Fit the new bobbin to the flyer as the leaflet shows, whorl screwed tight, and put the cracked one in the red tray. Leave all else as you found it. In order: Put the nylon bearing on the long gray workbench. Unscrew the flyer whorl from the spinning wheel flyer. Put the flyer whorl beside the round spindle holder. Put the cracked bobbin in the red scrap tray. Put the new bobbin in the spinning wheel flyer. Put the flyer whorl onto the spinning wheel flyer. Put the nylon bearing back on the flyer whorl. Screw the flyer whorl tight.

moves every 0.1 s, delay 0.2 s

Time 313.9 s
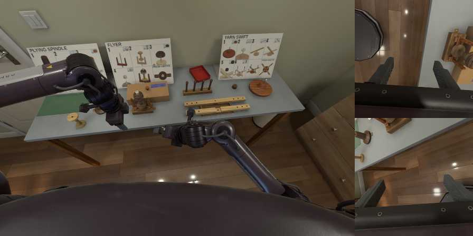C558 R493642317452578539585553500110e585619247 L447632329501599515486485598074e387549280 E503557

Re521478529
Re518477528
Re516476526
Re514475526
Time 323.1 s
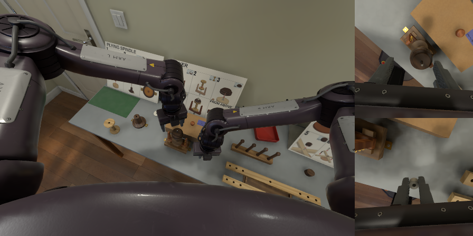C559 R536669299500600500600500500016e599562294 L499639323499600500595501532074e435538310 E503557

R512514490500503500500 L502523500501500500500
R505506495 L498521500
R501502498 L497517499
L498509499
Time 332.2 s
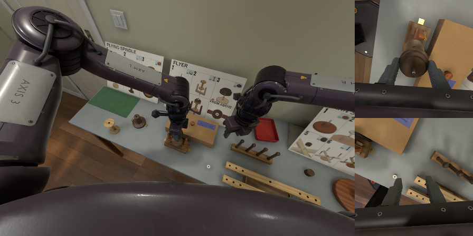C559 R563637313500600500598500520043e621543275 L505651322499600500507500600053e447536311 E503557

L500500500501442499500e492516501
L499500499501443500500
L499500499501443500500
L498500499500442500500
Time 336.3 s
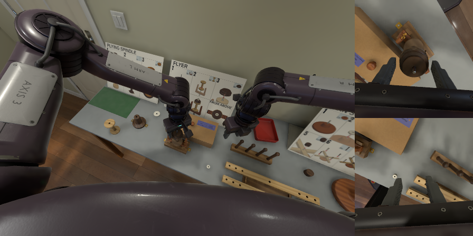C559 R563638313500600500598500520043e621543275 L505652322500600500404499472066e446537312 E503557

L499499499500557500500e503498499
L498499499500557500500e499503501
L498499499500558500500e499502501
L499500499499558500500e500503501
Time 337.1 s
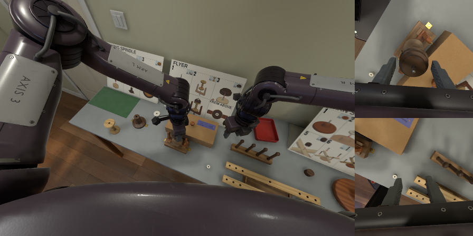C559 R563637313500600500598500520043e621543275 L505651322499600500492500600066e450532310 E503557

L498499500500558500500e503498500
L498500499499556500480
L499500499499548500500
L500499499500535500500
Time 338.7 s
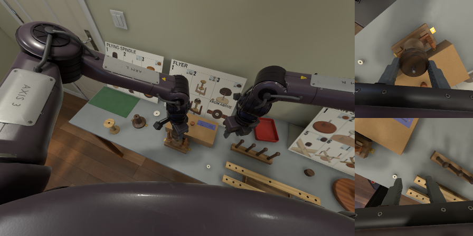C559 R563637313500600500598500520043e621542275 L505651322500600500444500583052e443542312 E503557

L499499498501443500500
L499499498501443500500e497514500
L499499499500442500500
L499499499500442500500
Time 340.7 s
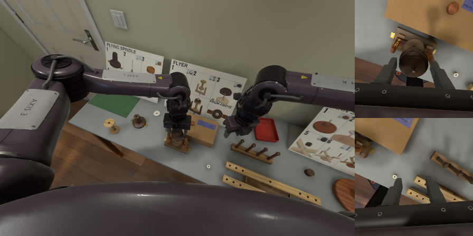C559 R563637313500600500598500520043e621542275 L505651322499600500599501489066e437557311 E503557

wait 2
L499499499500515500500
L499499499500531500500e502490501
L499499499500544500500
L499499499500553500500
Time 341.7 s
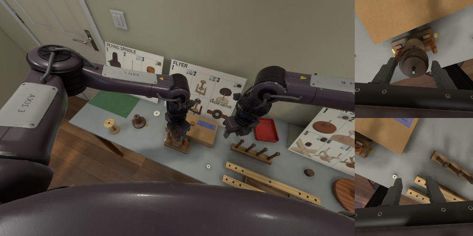C559 R563637313500600500598500520043e621543275 L505651322499600501566501424066e439551312 E503557

L499499499500557500500
L500499499500558500500
L500499499500558500500e512481499
L499499498500558500500
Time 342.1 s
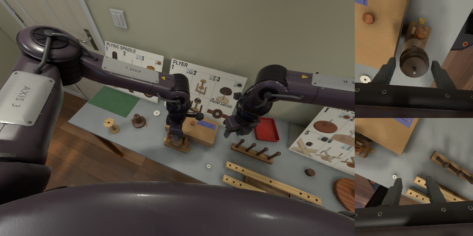C559 R563636313500600500598500520043e621542275 L505650322500600500472500404066e442543312 E503557

L499499499500558500500
L498500499500558500500
L498499499500557500500e514483497
L499499499500557500500e511487498
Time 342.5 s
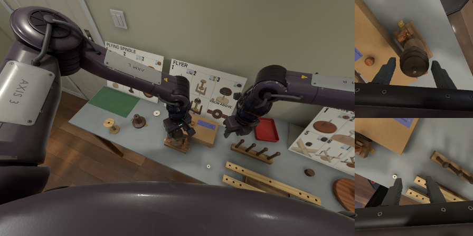C559 R563636313500600500598500520043e621542275 L505650322500600500408500462066e447536311 E503557

L499499499500557500500e503498499
L498500500500558500500e501501500
L499499500500558500500e500502500
L499499499500557500500e500502501
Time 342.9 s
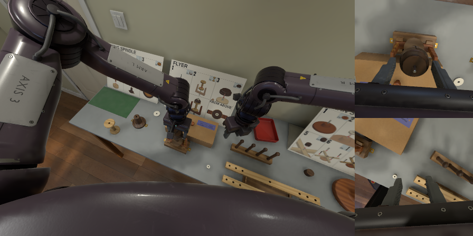C558 R563637313500600500598500520043e621543275 L505651322499600500412499547066e450531310 E503557

L499500498499558500500e499503501
L499499499500558500500e502501500
L499500499500558500500e502501500
L500499499500558500500e503499500
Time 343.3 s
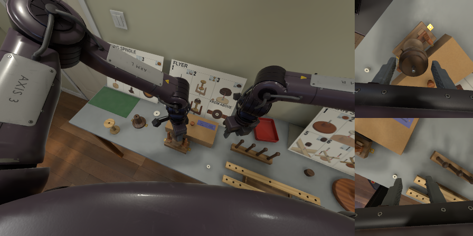C559 R563637313500600500598500520043e621543275 L505651322500600500481500598066e450531310 E503557

L499499499500558500500e503499500
L499499499500556500479
L499499499500548500500
L499499499500534500500
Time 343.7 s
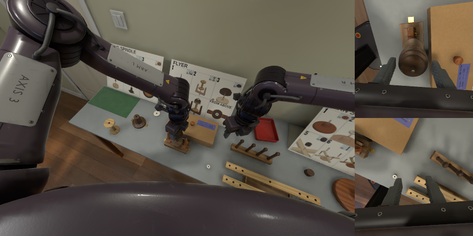C559 R563637313500600500598500520043e621543275 L505651322500600500565500576066e451531310 E503557

L498499499500505500500
L498499499500477500500
L499500499500458500500
L499500499500447500500
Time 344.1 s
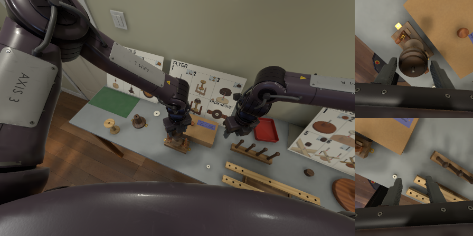C558 R563637313500600500598500520043e621543275 L504651322500600501591500540055e453527309 E503557

L499500499500442500500
L499500499501442500500
L499500499501442499490
L500500499501442499500
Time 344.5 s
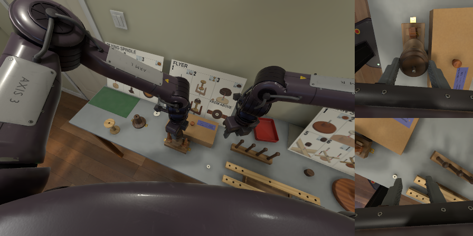C559 R563637313500600500598500520043e621543275 L505651322499600500539500592052e448534311 E503557

L499500500500442500500
L499500500500442500500e493516501
L499500499501442499500
L499500499501443500500
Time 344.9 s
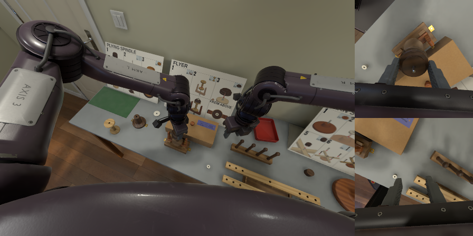C559 R563637313500600500598500520043e621543275 L505651322499600500453500588052e443543312 E503557

L499500498501442500500
L500499498501442500500
L500500499500442500500e497514499
L500500499500442499500
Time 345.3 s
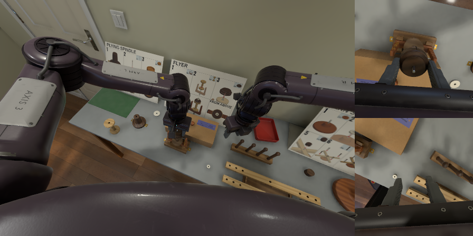C559 R563637313500600500598500520043e621543275 L505650322499600500402499520052e439550312 E503557

L500500498501443499500e500504500
L500499499501443500500e500501500
L500499499500442499500e500499500
L500499499500442499500e500501500
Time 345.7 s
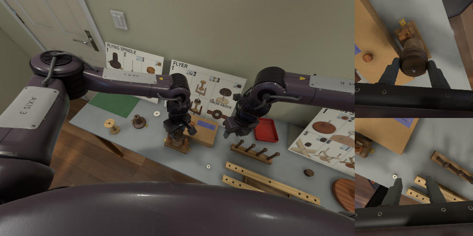C559 R563638313500600500598500520043e621543275 L505651322499600500417500445052e438555312 E503557

L499499499501442500500e500499500
L499499499501442500500e501502500
L499499500501443500500e501499500
L499499500501442499500e500501500
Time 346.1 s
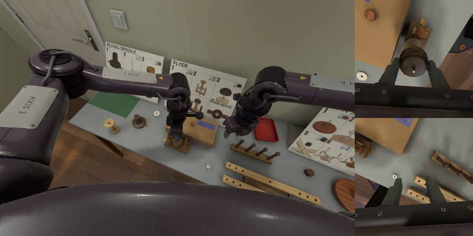C559 R563637313500600500598500520043e621543275 L505651322499600500501500400052e438554312 E503557

L499499499501442500500e500499500
L499499499501444500514e501502500
L499499499500452500500
L499500499500464500500
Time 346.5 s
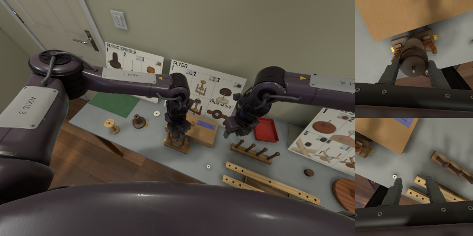C559 R563637313500600500598500520043e621543275 L505651322500600500578500438052e438555312 E503557

L499500499500480500500
hold
L499499499500499500500
hold
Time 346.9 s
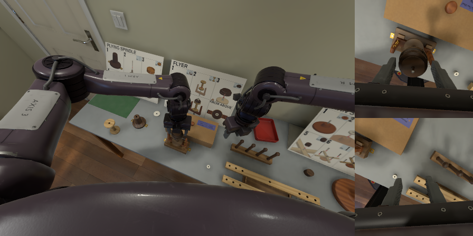C559 R563638313500600500598500520043e621543275 L505651322499600500599501488066e437558311 E503557

hold
hold
L499499499501514500500
L499499499500529500500e504491502
L499500499500540500500
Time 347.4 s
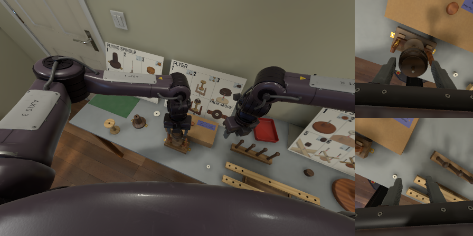C559 R563638313500600500598500520043e621543275 L505651322499600500599501486066e437558311 E503557

L500499499500549500500
L499498499500552500500e506484501
L498500498499553500500
L498500499500553500500
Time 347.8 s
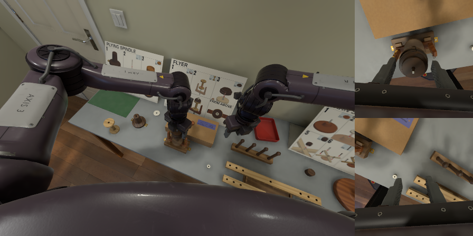C559 R563636313500600500598500520043e621542275 L505649322499600501570501428066e438552312 E503557

L498500499500553500500e506487500
L498499499500553500500
L499498499500553500500e508484500
L500498499500552500500
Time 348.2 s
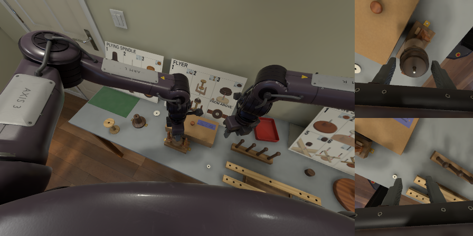C559 R563636313500600500598500520043e621542275 L505649322499600500495500400066e441545312 E503557

L499499499500552500500
L498501498499553500500e511486498
L499499500500553500500
L499499499500553500500
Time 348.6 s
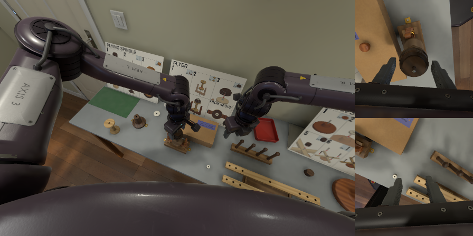C559 R563637313500600500598500520043e621543275 L505651322500600500425500434066e444540312 E503557

L499499498500553500500e512485497
L499500499500553500500e509490498
L498499499500553500500
L498499499500552500500e501499500
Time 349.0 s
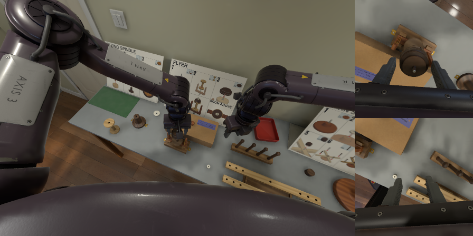C559 R563636313500600500598500520043e621542275 L505650322499600500401499510066e449532311 E503557

L499499500500551500480e500501501
L499499500500544500500e499503501
L499499499500531500500
L499500499500505500500
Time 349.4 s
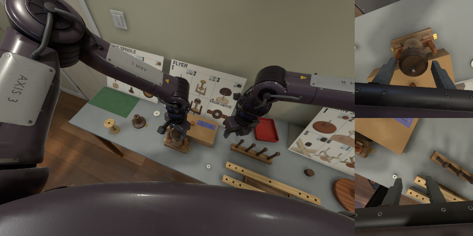C559 R563637313500600500598500520043e621543275 L505650322499600500437499577066e450531310 E503557

L499499499500479500500
L499499499500461499500
L499499499500451499500
L499499499500447500490
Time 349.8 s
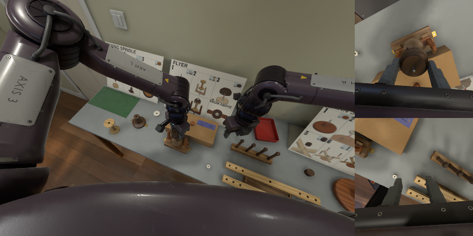C559 R563637313500600500598500520043e621542275 L504650322499600500433499574052e449532311 E503557

L499500499500447500500
L499500499501447500500e492515502
L499500499501447500500
L499500499500448499500
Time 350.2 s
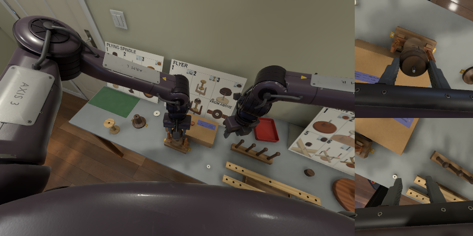C559 R563637313500600500598500520043e621543275 L505650322499600500400499503052e444540312 E503557

L499500499500448499500e494512500
L499500500501447499500e496508500
L500500500501447500500
L500500500501447500500
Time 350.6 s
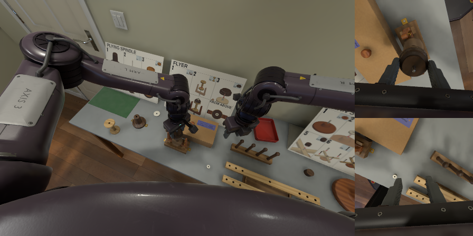C559 R563637313500600500598500520043e621543275 L505651322499600500429500430052e441546312 E503557

L500500500501447499500e494513499
L499500499501447499500
L499499499501447499500
L499499499501447500500e497507499
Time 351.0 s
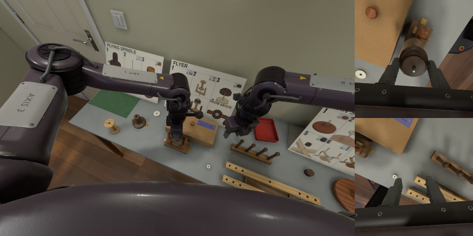C558 R563637313500600500598500520043e621542275 L505650323499600500503500400052e439551312 E503557

L499499498500448500500e504496501
L499499498500448500500e501498500
L499499499501449500500
L499500499501456500500
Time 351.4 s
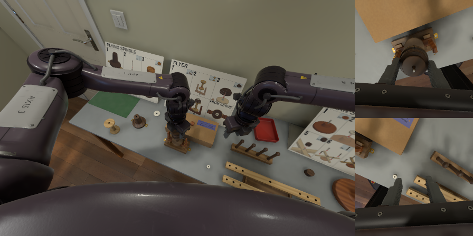C559 R563637313500600500598500520043e621543275 L505650322499600500574501433052e438554312 E503557

L499500499500466499500e500507500
L500498499500481499500
L500495499
L499492499
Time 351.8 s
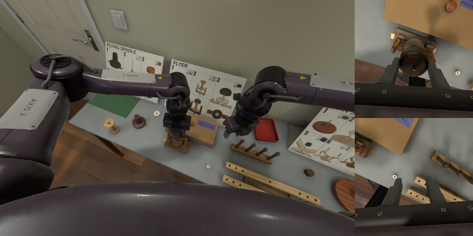C559 R563637313500600500598500520043e621542275 L505650322500600500599500487052e437557311 E503557

L499492499500500500500
L499494499
hold
hold
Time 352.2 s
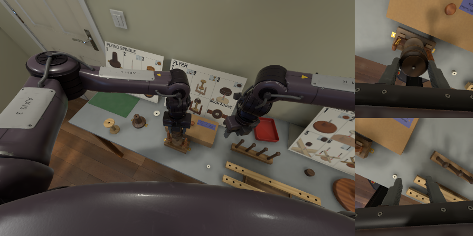C559 R563636313500600500598500520043e621542275 L505647322500600500599500489052e436555311 E503557

hold
L499491499e502490501
L498480499e501477502
L497472499e500468500
L494470499e498465498
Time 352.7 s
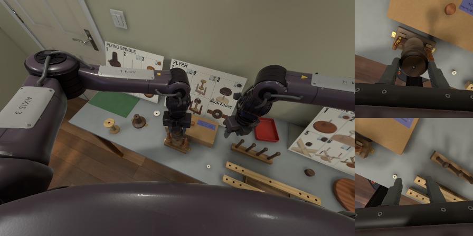C559 R563636313500600500598500520043e621542275 L505645322500600500599500489052e436553311 E503557

L490477500e495472497
R497499499500500500538 L485490501500501500500
R489500501 L478507503500502500500
R479500503 L472522505e482508496
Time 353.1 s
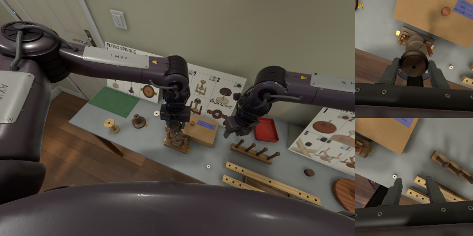C559 R563637313500600500598500520043e621542275 L503635323500600501599500489052e434540311 E503557

R465500505 L470531506500501500500
R455499506 L469535505500502500500
R450500506500499500500 L466535505500502500500
R450502506e458500532 L464534506500502499500e480513493
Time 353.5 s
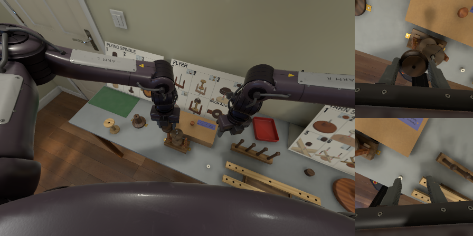C559 R554637314500600500598500520053e615543282 L492642325499600500599501487052e427542309 E503557

R450501506500499500500e454493530 L465533505e479518493
R450500507e451491526 L466534503501501500500e480525491
R450501506 L466535502501502500500
R452503505 L467534501500502500500
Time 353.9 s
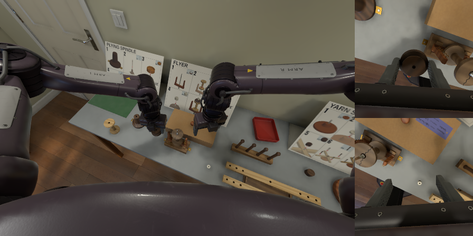C559 R533638317500600500598500521081e598542296 L477658328500600500599500484052e418550306 E503557

R459507505500499500500 L470531503500502500500
R469511504e466507508 L473529503
R480515502 L481522502e493517493
R489518501 L490514499501501500500
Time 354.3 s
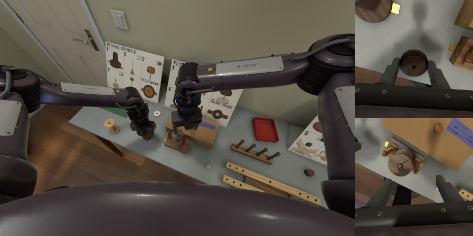C559 R512640321501600499598500522081e578544304 L463674329500600500598500481052e411558302 E503557

R495523500 L497506498
R499526499e496523501 L500501499e503502501
R501523499
R502518499
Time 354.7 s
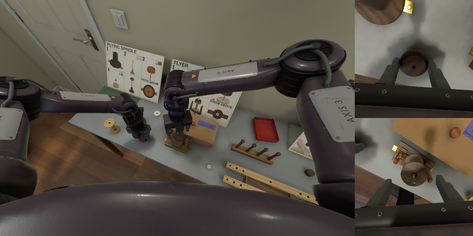C559 R506648322501600499598500522081e570548306 L457681330500600500598500480052e409563299 E503557

R501510499
hold
hold
hold
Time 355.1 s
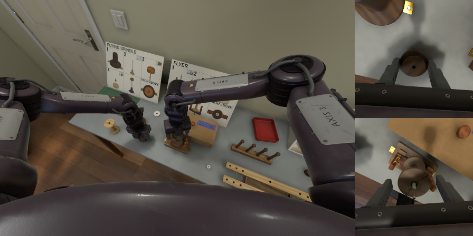C559 R505657322500600499598500522081e569555305 L457681330500600500598500480052e409563299 E503557

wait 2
R502499499 L502499499
L503499499
R502499498
hold
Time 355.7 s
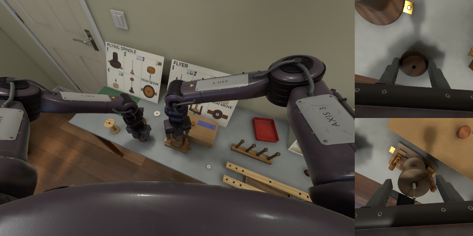C559 R506657322500600500598500522081e569555305 L457681330500600500598500480052e409563299 E503557

hold
hold
R500498501501499500460 L500505499
R500497502501499500460 L500512499
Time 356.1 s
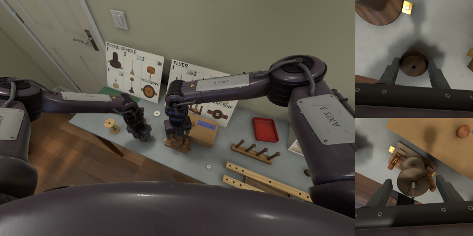C559 R506657321500600500598500522081e570555305 L457681330500600500598500480052e409563299 E503557

R500498502500499500460 L500513498
L501509499500500500522
R501499499500500500460 L501505499
R501499498500500500460 L500501499500501500500
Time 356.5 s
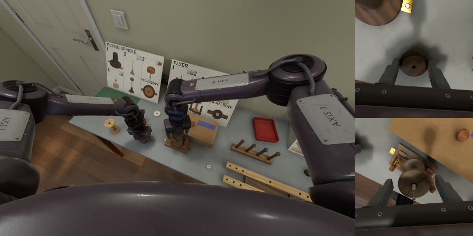C559 R505656323500600500597500524071e569554305 L457686330500600500598500480052e410566300 E503557

R501500498500500501490 L500500498
R501500499500500501490
R501499499500500500490
hold
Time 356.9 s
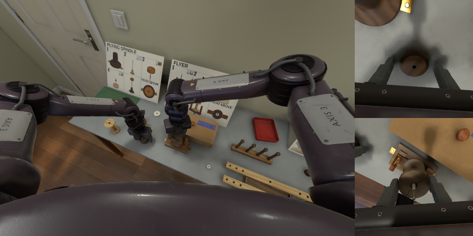C559 R505656323500600500597500524056e569554306 L457687330500600500598500479074e411567300 E503557

hold
hold
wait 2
R501490499 L501491499
R500479500 L501481499
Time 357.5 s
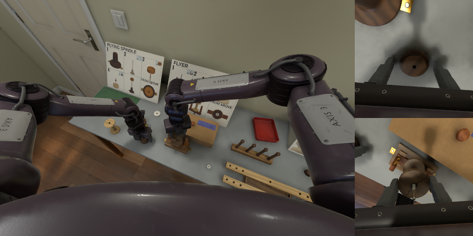C559 R505656323500600500597500524056e569554306 L457687330500600500598500479074e411567300 E503557

R500470500 L501468500
R500463499e503479500 L500460499e495492499
R500461499e502473499 L496459500e489477496
R499461499e500468497 L491461501
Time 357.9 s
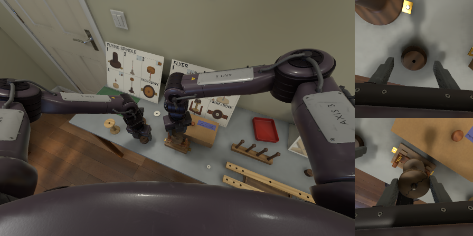C559 R505650323500600500597500524056e571550305 L457682330500600500598500479074e408563298 E503557

R499462499e499468496 L486466504
R500463498e499467494 L481473505499500501508
R502464498 L476478509
R505468499e505479493 L471483510500500500500
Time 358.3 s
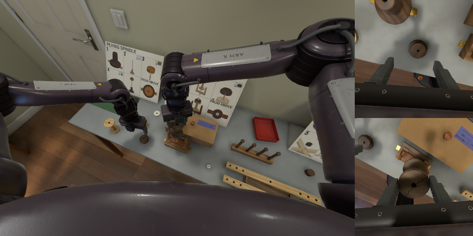C559 R505631323500600500597500524056e571536304 L453662331500600500598500479074e401553295 E503557

R514476502e509478491 L466488512
R523485503e515481491 L462492513
R536495506 L458494515
R546503507 L455496517500499501500
